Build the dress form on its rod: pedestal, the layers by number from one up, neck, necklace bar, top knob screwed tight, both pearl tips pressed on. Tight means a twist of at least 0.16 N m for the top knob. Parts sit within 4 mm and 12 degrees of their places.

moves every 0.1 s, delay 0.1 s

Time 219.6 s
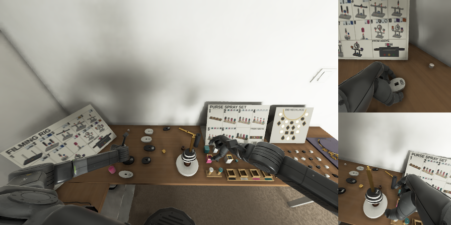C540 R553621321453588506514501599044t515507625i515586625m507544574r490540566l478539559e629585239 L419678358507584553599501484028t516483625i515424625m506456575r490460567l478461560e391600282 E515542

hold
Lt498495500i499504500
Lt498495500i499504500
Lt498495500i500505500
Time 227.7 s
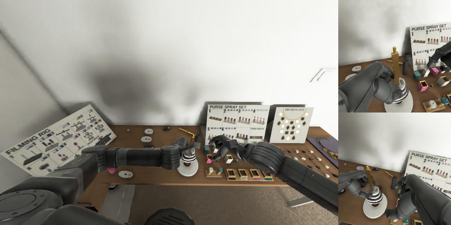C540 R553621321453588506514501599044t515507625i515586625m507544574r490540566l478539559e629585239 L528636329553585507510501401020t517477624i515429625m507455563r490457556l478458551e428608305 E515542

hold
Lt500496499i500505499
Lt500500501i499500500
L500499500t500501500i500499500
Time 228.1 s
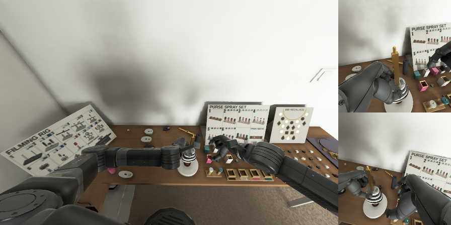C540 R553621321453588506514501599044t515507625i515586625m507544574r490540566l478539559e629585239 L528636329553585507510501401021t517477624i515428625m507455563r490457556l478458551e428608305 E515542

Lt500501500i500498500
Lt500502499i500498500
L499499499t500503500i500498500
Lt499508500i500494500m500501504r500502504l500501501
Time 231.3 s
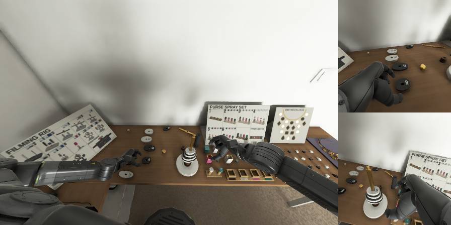C540 R553621321453588506514501599044t515507625i515586625m507544574r490540566l478539559e629585239 L456666332552585509515501401033t515486625i515420625m507456574r490459566l478461559e378581278 E515542

L500499500
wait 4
L502499500
hold
hold
hold
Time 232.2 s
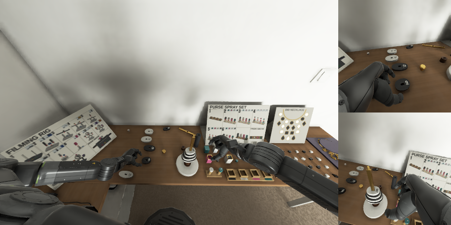C540 R553621321453588506514501599044t515507625i515586625m507544574r490540566l478539559e629585239 L457666332552585509515501401033t515486625i515420625m507456574r490459566l478461559e378581278 E515542

L508505504500501500500
L515512509500503500500
L517520511500504500500
L513522510
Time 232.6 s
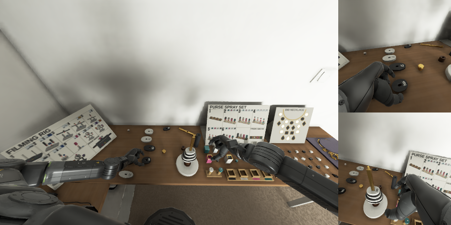C540 R553621321453588506514501599044t515507625i515586625m507544574r490540566l478539559e629585239 L461671335553585507512501401033t515486625i515420625m507456574r490459566l478461559e381586280 E515542

L508521506500502500500
L503517502
L500510500
hold
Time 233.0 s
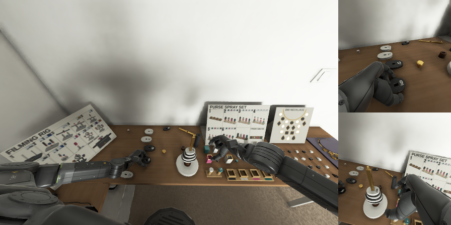C540 R553621321453588506514501599044t515507625i515586625m507544574r490540566l478539559e629585239 L463678336553584506510501401033t516486625i515420625m507456574r490459566l478461559e384592280 E515542

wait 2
Lt499497500i500502501
Lt499495500i500505501
Li500505500
Lt499495500i500506500
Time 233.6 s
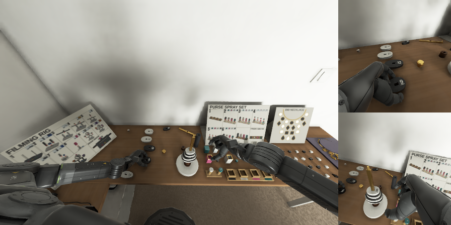C540 R553621321453588506514501599044t515507625i515586625m507544574r490540566l478539559e629585239 L463678336553585507510501401029t515484625i515422626m507456574r490459566l478461559e384592280 E515542

Lt499496500i500506500
Lt499495500i500506500
Lt500495499i501506499
Lt501488497i502513497m500500498r500500498l501500498
L501498499t501480495i502520495m500500497r500500497
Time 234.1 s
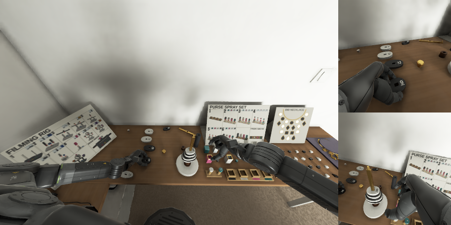C540 R553621321453588506514501599044t515507625i515586625m507544574r490540566l478539559e629585239 L463678336553585506510501401025t516482625i515427626m507456573r490459565l479461559e384592280 E515542

L502485499t501479495i502519495m500500497l501500497
L505469500t500486497i501513497m500500497r500500497
L511453501t500492499i501508499m500500497r500500497l500500498e492476509
L519447501m500500497l500500498e494476512
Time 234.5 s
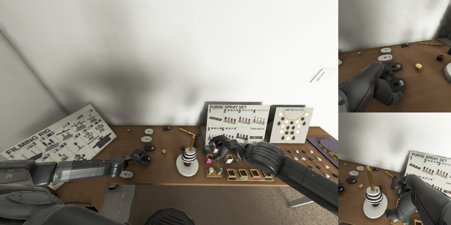C540 R553621321453588506514501599044t515507625i515586625m507544574r490540566l478539559e629585239 L466665336553585507510502401025t515481624i515427626m507456569r490459561l479460555e382587282 E515542

L525445500500499500500t501489499i502510498m500500497r500500497l500499498e498482513
L530446499t501487498i502513497m500500497l500499498
L534448498t501485497i502515496m500500497r500499497l500499498
L537448499t502483496i502516496m500500497l500499498
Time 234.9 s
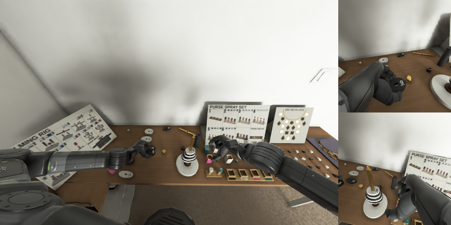C540 R553621321453588506514501599044t515507625i515586625m507544574r490540566l478539559e629585239 L476646336553585507511502401025t515481624i515428625m507456565r490459558l479459553e382582287 E515542

L539451499t502480496i502518496m500499498r500499498
L541451499i502519495m500499498l500499499
L542453498t501483497i501516497r499499499e532510533
L542454497t501481496i502518496e538509536
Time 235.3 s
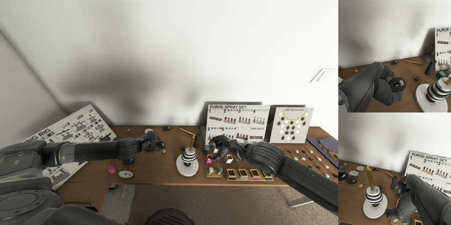C540 R553621321453588506514501599044t515507625i515586625m507544574r490540566l478539559e629585239 L492627335553585507511501401025t515481624i515428625m507455563r490458557l478458551e391586297 E515542

L542455497t502480495i503519495r500499499e543507537
L541455498500499500500t502480496e548506537
L540455498e551500537
L538456498t501483497i501517496
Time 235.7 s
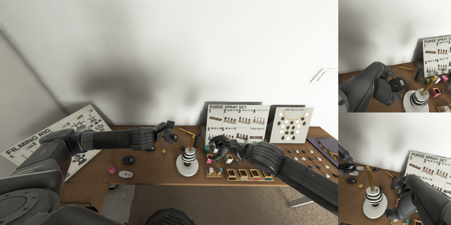C541 R553621321453588506514501599044t515507625i515586625m507544574r490540566l478539559e629585239 L508609334553585508512501401025t516481624i516428625m507455563r490457556l478458551e410587312 E515542

L530463498t501484497i501515497
L521472499t501490498i501509498
L509485500t501491499i501508499
L502494500
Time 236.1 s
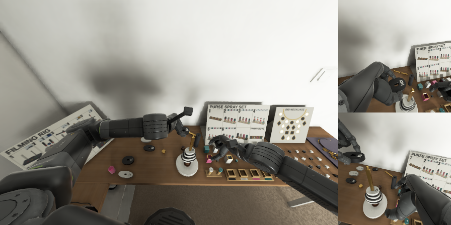C541 R552621321453588506514501599044t515507625i515586625m507544574r490540566l478539559e629585239 L517598334552585508512501401025t516481624i515427625m507455563r490457556l478458551e422585319 E515542

hold
L499499499
hold
hold
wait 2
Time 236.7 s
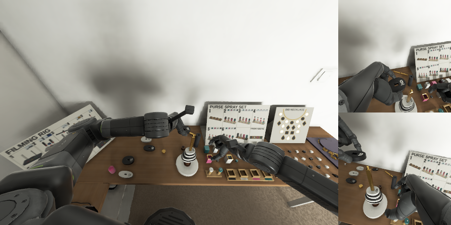C541 R553621321453588506514501599044t515507625i515586625m507544574r490540566l478539559e629585239 L517598334553585508512501401025t516481625i515427626m507455563r490457556l478458551e423585319 E515542

hold
L498499498
hold
L498499499
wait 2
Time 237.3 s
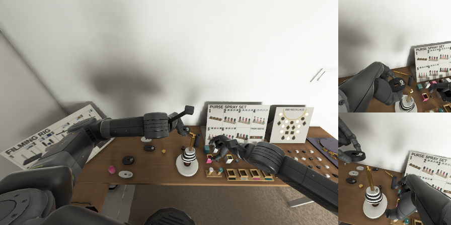C541 R553621321453588506514501599044t515507625i515586625m507544574r490540566l478539559e629585239 L517598334553585508512501401025t516481625i515427626m507455563r490457556l478458551e422585319 E515542

hold
L507499496
L516499492
L523499489
L524500489500499500500
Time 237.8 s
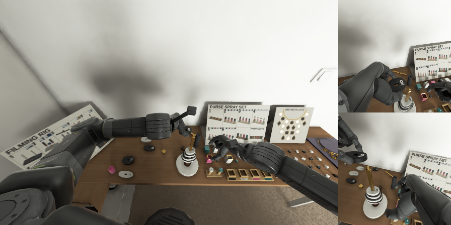C541 R553621321453588506514501599044t515507625i515586625m507544574r490540566l478539559e629585239 L521598332553585507512501401025t516481625i515427626m507455563r490457556l478458551e429586321 E515542

L519501491t499492498e524501505
L513503494
L506505497
L501508499
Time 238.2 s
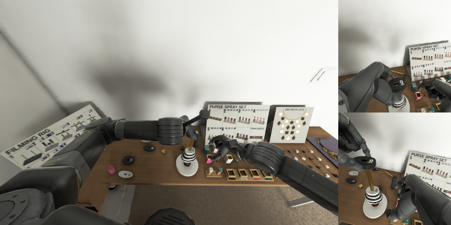C541 R552621321453588506514501599044t515507625i515586625m507544574r490540566l478539559e629585239 L528600329552585508513501401025t515481624i515427626m507455563r490457556l478458551e436587322 E515542

L499508499t501491499
L498507500
L499504499
hold
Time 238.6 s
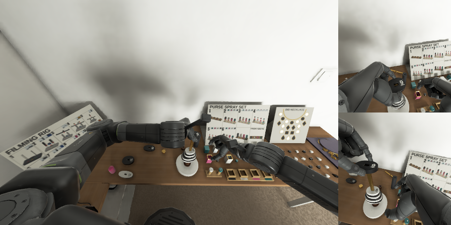C541 R553621321453588506514501599044t515507625i515586625m507544574r490540566l478539559e629585239 L528602329552585508513501401025t515481624i515427626m507455563r490457556l478458551e435589321 E515542

hold
hold
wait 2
L500500500
L500502500
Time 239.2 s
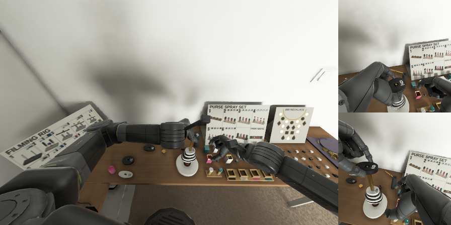C541 R553621321453588506514501599044t515507625i515586625m507544574r490540566l478539559e629585239 L529603329553585508513501401025t515481624i515427626m507455563r490457556l478458551e436589321 E515542

L499504500
L499507499
L499511499t502491499i501509498
L499518500
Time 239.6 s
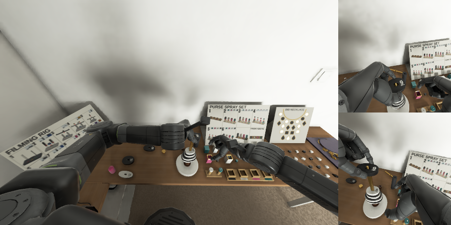C541 R553621321453588506514501599044t515507625i515586625m507544574r490540566l478539559e629585239 L529606329552585508513501401025t515481624i515427625m507455563r490457556l478458551e435591320 E515542

L499527500e491509493
L499537500
L499543499
L499545499
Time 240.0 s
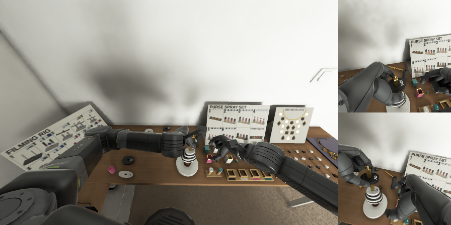C541 R553621321453588506514501599044t515507625i515586625m507544574r490540566l478539559e629585239 L529622330552585508513501401026t516482624i515427625m507455563r490457556l478458551e431596316 E515542

L499539499e495514489
L500529499
L500519499
L500509499
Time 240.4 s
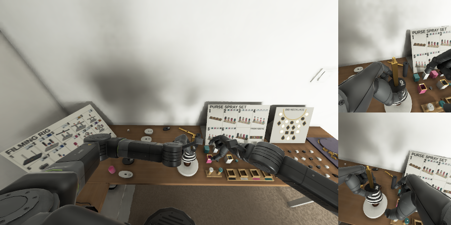C541 R553621321453588506514501599044t515507625i515586625m507544574r490540566l478539559e629585239 L529632330552585508513501401026t516482624i515427625m507455563r490457556l478458551e430601312 E515542

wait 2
Lt501489498i501510498
Lt501487498i501513498
Lt501493499i501506499
Lt500501500i501500500
Li500499500
